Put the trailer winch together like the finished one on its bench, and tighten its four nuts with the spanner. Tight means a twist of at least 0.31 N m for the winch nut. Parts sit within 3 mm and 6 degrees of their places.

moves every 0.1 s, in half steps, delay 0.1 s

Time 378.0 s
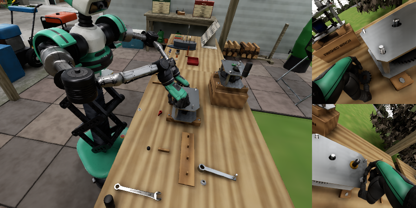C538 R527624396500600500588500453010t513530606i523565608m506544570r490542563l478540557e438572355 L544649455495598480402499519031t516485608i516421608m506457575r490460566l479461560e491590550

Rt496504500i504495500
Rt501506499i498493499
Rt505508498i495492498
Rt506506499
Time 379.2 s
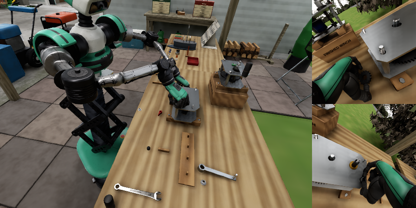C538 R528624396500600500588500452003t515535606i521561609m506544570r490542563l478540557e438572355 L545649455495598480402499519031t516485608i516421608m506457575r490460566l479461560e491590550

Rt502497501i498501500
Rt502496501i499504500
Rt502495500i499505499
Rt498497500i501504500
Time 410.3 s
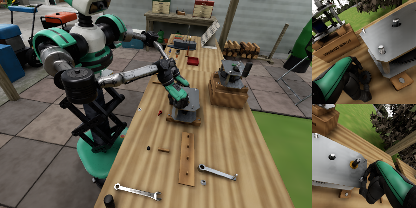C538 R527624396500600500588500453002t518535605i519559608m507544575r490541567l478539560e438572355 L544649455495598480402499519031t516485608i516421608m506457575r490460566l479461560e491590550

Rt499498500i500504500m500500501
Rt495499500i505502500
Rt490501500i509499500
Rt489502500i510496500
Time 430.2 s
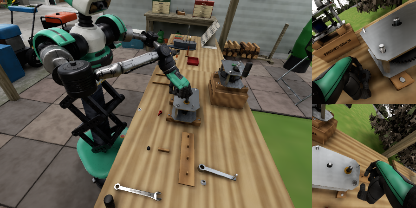C538 R527609396500600500588500453014t517527606i517567608m507544575r490540567l478539560e438566355 L544649456495598480402499519022t517479607i517428608m506456564r490458557l479459552e491590550

L500486500t500496498i501506498m500500499r500499499l500500499
Lt500495498i501507498
Lt500494498m500499499
Li501508497m500499499
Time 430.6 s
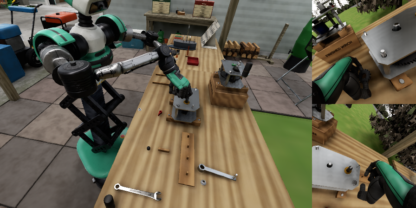C538 R527609396500600500588500453014t517527606i517567608m507544575r490540567l478539560e438566355 L544647456495598480402499519022t517479606i517428608m506456564r490457557l478459552e491589550

Lr500500499
L500494502l500499499
L499488504t500493498i501508498
L499474508
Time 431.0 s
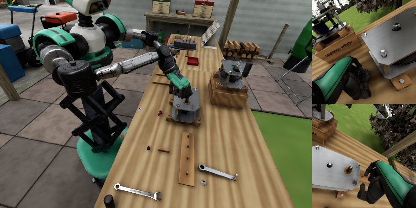C538 R527609396500600500588500453014t517527606i517567608m507544575r490540567l478539560e438566355 L544646456495598480402499519022t517479606i517429607m506455563r490457556l478458551e491589550

L498464510
L499452516
L498444522
L500442533
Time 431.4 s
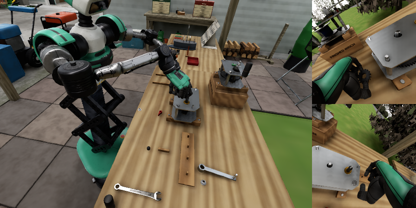C538 R527609396500600500588500453014t517527606i517567608m507544575r490540567l478539560e438566355 L544640458495598480402499519022t516479606i517429608m506455563r490457556l478458551e491586553

L498446542
L498452553
L497456560
L497460562
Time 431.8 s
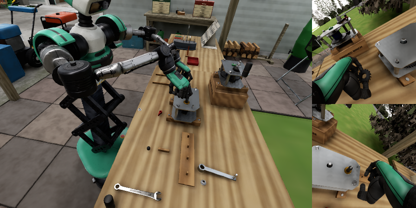C538 R527609396500600500588500453014t517527606i517567608m507544575r490540567l478539560e438566355 L544629466496598480402499519022t516479606i517429608m506455563r490457556l478458551e487582560

L495460562
L497460562
L498458565
L497460560
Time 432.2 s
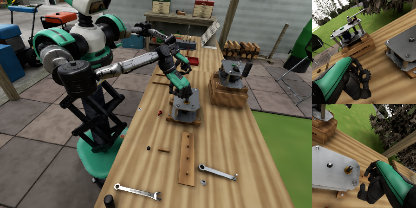C538 R527609396500600500588500453014t517527606i517567608m507544575r490540567l478539560e438566355 L543621479496598480402499519022t516479606i517429608m506455563r490457556l478458551e479577569

L496462556
L497468548
L499474538
L500484524
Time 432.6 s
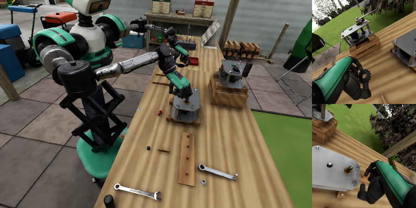C538 R527609396500600500588500453014t517527606i517567608m507544575r490540567l478539560e438566355 L543612492496598480402499519022t516479606i517429608m506455563r490457556l478458551e469572576

L499490516
hold
hold
L500498500
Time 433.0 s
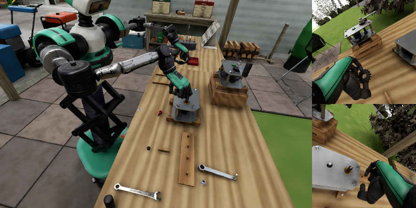C538 R527609396500600500588500453014t517527606i517567608m507544575r490540567l478539560e438566355 L543611495495598480402499519022t516479606i517429608m506455563r490457556l478458551e468571577

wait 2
R497502504502502500500
R494506509508502501500
R489512516516504503500
R483518523524506504500e491504492
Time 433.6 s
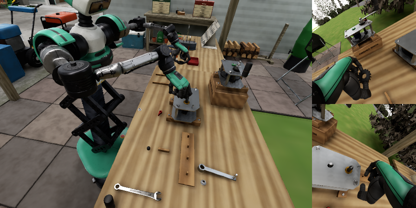C538 R527610397499600502588502452014t517527606i517567608m507544575r490540567l478539560e438566355 L543611495495598480402499519022t516479606i517429608m506455563r490457556l478458551e468571577

R475522534533510508500
R468524543541514510500e486510489
R462526552548518513500e482514487
R455522559556524518500e479514484
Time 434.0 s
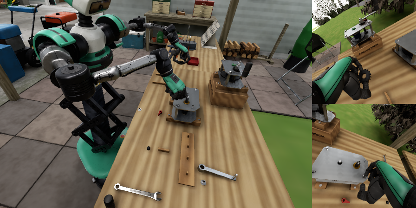C538 R522614404496597524584517448014t517527606i517567608m507544575r490540567l478539560e436568353 L543611495495598480402499519022t516479606i517429608m506455563r490457556l478458551e468571577

R449520566565528524500e477520483
R444508571570534529500e473520481
R440498572573538534500e469520480
R438488574578544543500e465522479
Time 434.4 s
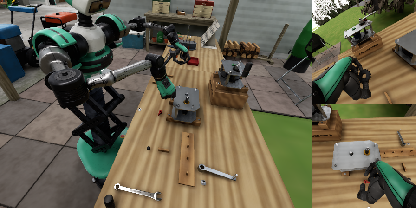C538 R510617421491572569564557449014t517527606i517567608m507544575r490540567l478539560e430573348 L543611495495598480402499519022t516479606i517429608m506455563r490457556l478458551e468572577

R438474570580548551500
R439462564583552560500e459522480
R445452555583554568500
R451444544581556578500e455518481
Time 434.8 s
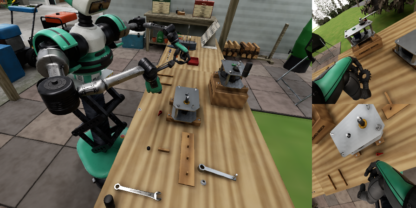C538 R500611435501529596527592472014t517527606i517567608m507544575r490540567l478539560e424576345 L543611495495598480402499519022t516479607i517429608m506455563r490457556l478458551e468571577

R461440534581556588500
R475436524582558594500e454514485
R495432515586560597500
R519436506585564599500e467508490
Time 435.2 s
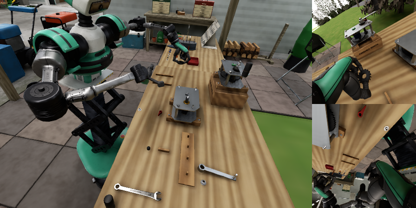C538 R494597443539485591469591528014t517527606i517567608m507544575r490540567l478539560e414580342 L543611495495598480402499519022t516479607i517429608m506455563r490457556l478458551e468571577

R542454495584566599500
R554476483576566595500e489502496
R554498471570566594500
R545522464564564593500
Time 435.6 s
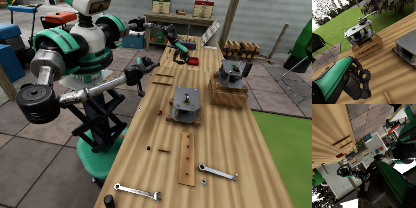C538 R504588439589492545457517589014t517527606i517567608m507544575r490540567l478539560e410580341 L543611495495598480402499519022t516479607i517429608m506455563r490457556l478458551e468571577

R530546461560562592500
R515564460555560589500
R501576462549558588500
R484584465543556585500
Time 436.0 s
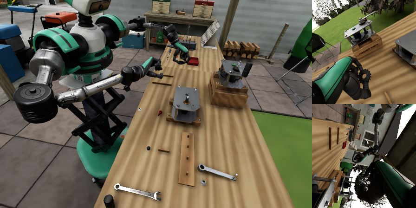C538 R510600430590542511506464593014t517527606i517567608m507544575r490540567l478539560e409580340 L543611495495598480402499519022t516479607i517429608m506455563r490457556l478458551e468571577

R467586470538554580500
R454584473533552575500
R445578476526548570500
R441572479519542564500
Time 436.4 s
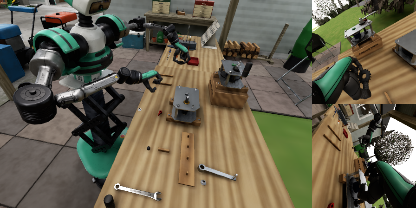C538 R503617424560580501555458573014t517527606i517567608m507544575r490540567l478539560e408581340 L543611495495598480402499519022t516479607i517429608m506455563r490457556l478458551e468571577

R440562483514538557500e502494500
R441550487511534551500
R445540490506530544500
R451534491504524535500
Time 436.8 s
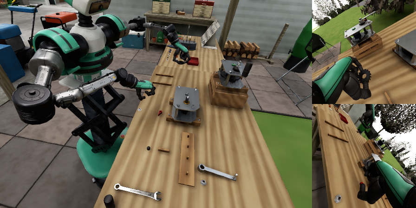C538 R489631420523597500585480549014t517527606i517567608m507544575r490540567l478539560e407581340 L543611495495598480402499519022t516479607i517429608m506455563r490457556l478458551e468571577

R461524493501518527500
R472516495500512520500
R484508499500506512500
R494502499
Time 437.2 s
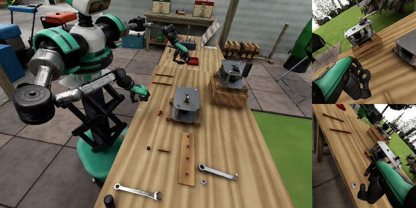C538 R479637419501600500594499535014t517527606i517567608m507544575r490540567l478539560e407582340 L543611495495598480402499519022t516479607i517429608m506455563r490457556l478458551e468571577

hold
R500498500500500500500
hold
R500500500
L499498496
L500498488
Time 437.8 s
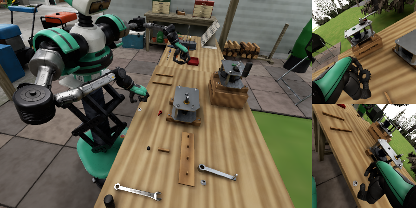C538 R479637419500600500594500535014t517527606i517567608m507544575r490540567l478539560e407582340 L543611495495598480402499519022t516479607i517429608m506455563r490457556l478458551e468571577

R500502500 L498498475
R500504500 L499498463
R500506500 L499498449
R500506500 L499498437e545506466
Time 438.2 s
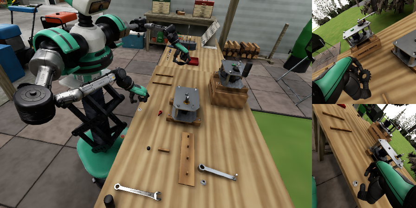C538 R479638419500600500594500535014t517527606i517567608m507544575r490540567l478539560e407582340 L543611490495598480402499519022t516479607i517429608m506455563r490457556l478458551e471572575

R500508500 L499498429
R500508500 L500496425
R498512500 L498498422
R500512500 L496496420
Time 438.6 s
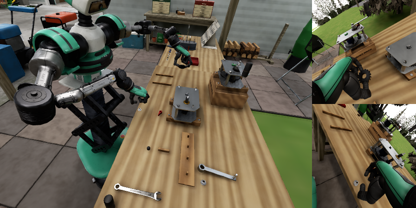C538 R479639419500600500594500535014t517527606i517567608m507544575r490540567l478539560e407582340 L543610476495598480402499519022t516479607i517429608m506455563r490457556l478458551e481574567

R500514500500502500500 L496498420
R500514500 L498498422
R500516500 L498498422e542502439
R500518500e502502500 L498496422
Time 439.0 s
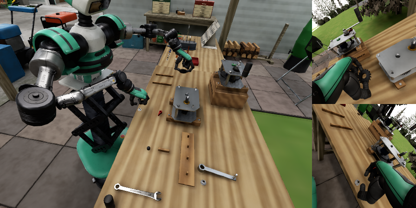C538 R479643419500600500594500534014t517527606i517567608m507544575r490540567l478539560e408584341 L542610458495598480402499519022t516479607i517429608m506455563r490457556l478458551e493577551

R498520500 L498496420
R500516498 L498494420
R498518500 L496500422
R500514500 L496498422
